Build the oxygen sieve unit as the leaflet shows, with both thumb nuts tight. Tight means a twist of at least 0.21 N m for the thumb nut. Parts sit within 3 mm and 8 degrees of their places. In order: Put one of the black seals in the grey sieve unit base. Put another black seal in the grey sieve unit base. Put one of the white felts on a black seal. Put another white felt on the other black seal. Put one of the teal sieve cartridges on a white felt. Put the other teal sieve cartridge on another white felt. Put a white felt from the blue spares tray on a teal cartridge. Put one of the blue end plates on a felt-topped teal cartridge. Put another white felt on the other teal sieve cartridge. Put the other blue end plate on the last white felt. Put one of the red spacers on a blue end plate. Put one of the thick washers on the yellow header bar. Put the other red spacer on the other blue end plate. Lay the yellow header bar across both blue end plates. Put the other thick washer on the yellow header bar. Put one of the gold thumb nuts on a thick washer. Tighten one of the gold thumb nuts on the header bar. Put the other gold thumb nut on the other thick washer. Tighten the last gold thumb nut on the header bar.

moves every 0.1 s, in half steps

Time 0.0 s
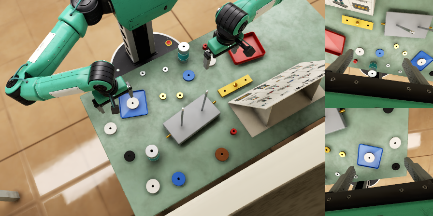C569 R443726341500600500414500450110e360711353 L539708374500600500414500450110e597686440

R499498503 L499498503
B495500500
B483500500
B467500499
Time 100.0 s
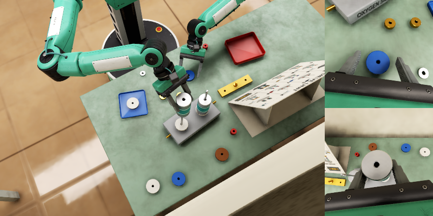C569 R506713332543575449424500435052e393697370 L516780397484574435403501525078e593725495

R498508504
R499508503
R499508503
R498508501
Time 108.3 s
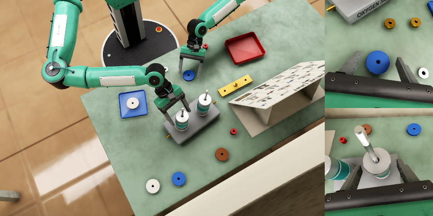C569 R504753334543575449424500435077e388716370 L516780397484574435403501525078e593725495

R469456533
R463456535500498500500
R451468535500496500500
R443486536500494500500
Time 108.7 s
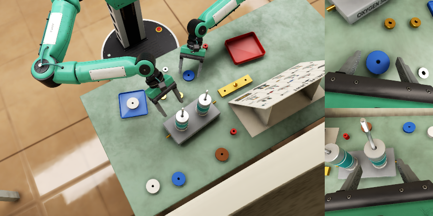C569 R495745342544574450425500434077e380713371 L516780397484574435403501525078e593725495

R435504537500492500500
R433518536500490500500
R428526537500490500500
R426528538502490499500
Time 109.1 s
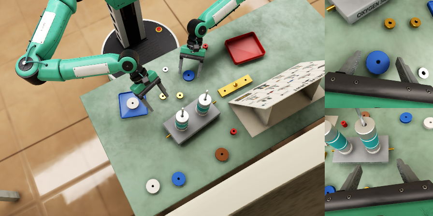C569 R480749350548574453430500429077e364714374 L516780397484574435403501525078e593725495

R425528536502490499500
R429528534500490500500
R430528535500490500500
R431530537500490500500
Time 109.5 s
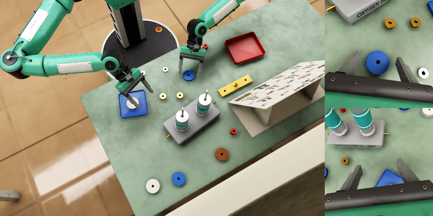C569 R467754356551574456434500425077e346715382 L516780397484574435403501525078e593725495

R435534532500490500500
R443542526501492502500
R457550519501494502500
R471556515500496500500
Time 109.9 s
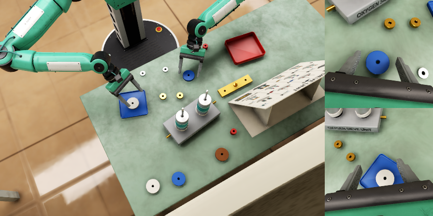C569 R455763361553574459439500421077e333716390 L516780397484574435403501525078e593725495

R481560508
R487558506500498500500
R489546502
R491534504
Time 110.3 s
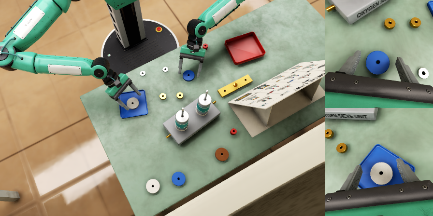C569 R452776362554574460440500420077e331719393 L516780397484574435403501525078e593725495

R493522504
R495514503
hold
hold
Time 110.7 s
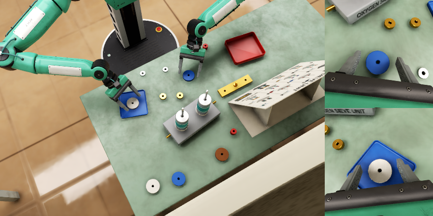C569 R451779363554574460440500420077e330720394 L516780397484574435403501525078e593725495

R501498502
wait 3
R499500503
R499504503
R498510501
R498514501
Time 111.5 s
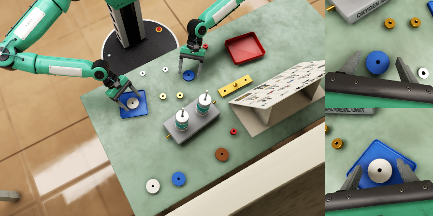C569 R451780363554574460440500420077e330720394 L516780397484574435403501525078e593725495

R499514503
R501512504
R501506504
R499502503
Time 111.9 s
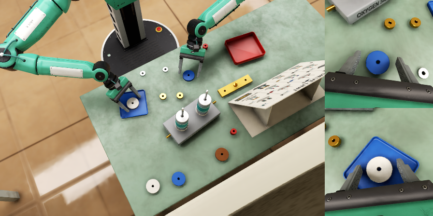C569 R451783363554574460440500420077e331722394 L516780397484574435403501525078e593725495

R499500503
hold
hold
hold
R501498502500498500460
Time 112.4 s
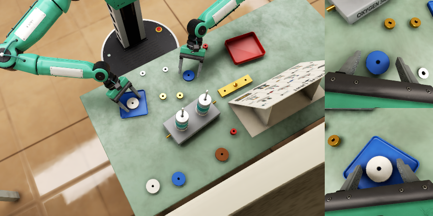C569 R450784363554574460440500420077e331722394 L516780397484574435403501525078e593725495

R501498502500498500460
R499498503500500500460
R499498503500500500490
R499498503500500500490
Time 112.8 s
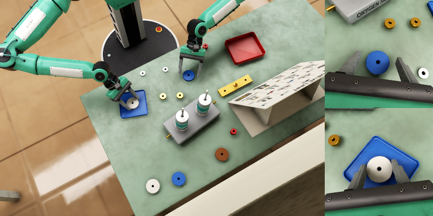C569 R450784363554574461441500419055e331722394 L516780397484574435403501525078e593725495

R500498500498500501490
hold
hold
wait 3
R499488503e502490496
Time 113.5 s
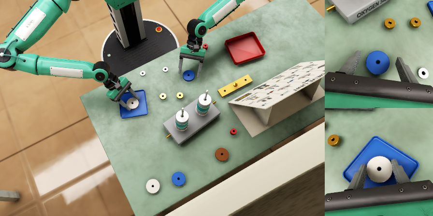C569 R450784363554574460441500419055e331722394 L516780397484574435403501525078e593725495

R501474504
R502460503
R501448502
R504432502
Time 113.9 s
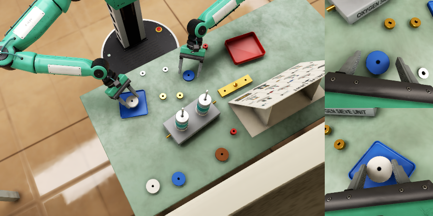C569 R451776363554574460441500419055e330718394 L516780397484574435403501525078e593725495

R505422504
R511420502500502500500
R520422501
R532426500500502500500
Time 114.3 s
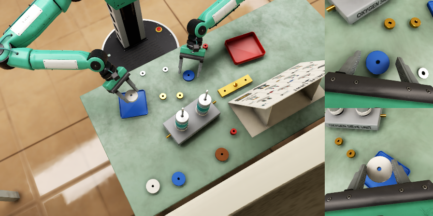C569 R453760363553574460440500420055e331714392 L516780397484574435403501525078e593725495

R543432500500504500500
R555440499500506500500e562488456
R564444498500506500500
R568446500499506498500
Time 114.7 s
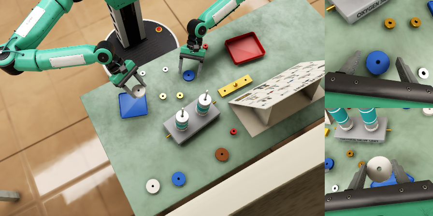C569 R462749363552575458438500422055e342712384 L516780397484574435403501525078e593725494

R569446502499506498500
R568446505500508500500
R567446503500508500500
R564446502499506498500
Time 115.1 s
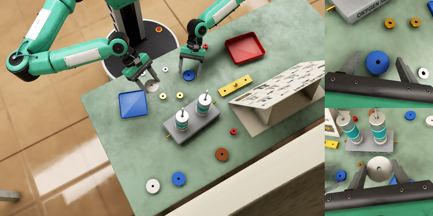C569 R478736362550575456433500426055e360709375 L516780397484574435403501525078e593725494

R563446503499506498500
R564448502500506500500
R567448498500506500500
R568450497498508501500
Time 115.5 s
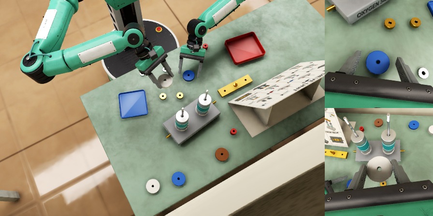C569 R490727362548575454430500428055e376703371 L516780397484574435403501525078e593725495

R570452496499508498500
R570456496499506498500
R569462495499504498500
R569468487500504500500
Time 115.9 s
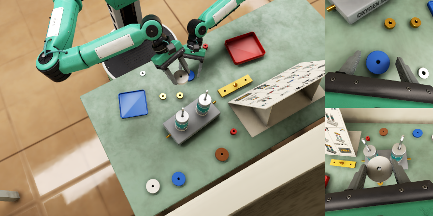C569 R507717361546574451427500432055e393698370 L516780397484574435403501525078e593725495

R570476479
R569484470
R567490464
R559496465
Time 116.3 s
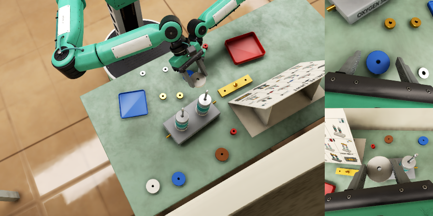C569 R522713354545575451426500433055e408695371 L516780397484574435403501525078e593725495

R546500471
R530508480
R517516489
R507518496
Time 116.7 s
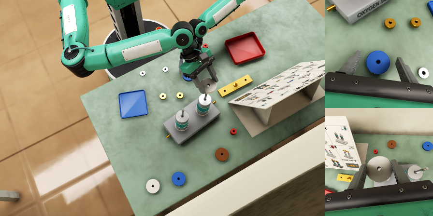C569 R530715350545575451426500433055e414696372 L516780397484574435403501525078e593725495

R500512500
R497508502
R497508502
R498508501
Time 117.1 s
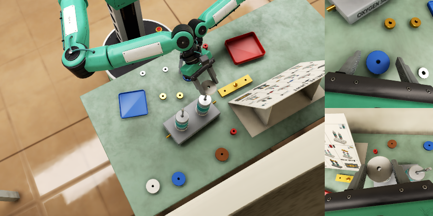C569 R530718349545574451426500433055e414697372 L516780397484574435403501525078e593725495

R498506501
R497504502
R496504501
R497502499
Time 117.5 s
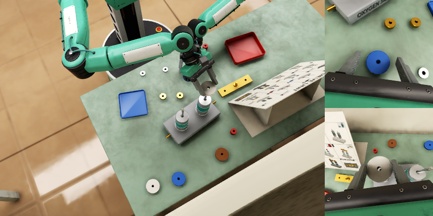C569 R530719349545574451426500433055e414698372 L516780397484574435403501525078e593725495

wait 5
R497498502
hold
hold
hold
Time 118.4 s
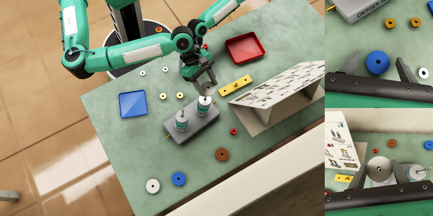C569 R530720349545574451426500433055e414698371 L516780397484574435403501525078e593725495

R498502501
R498504501
R496506501
R496504501
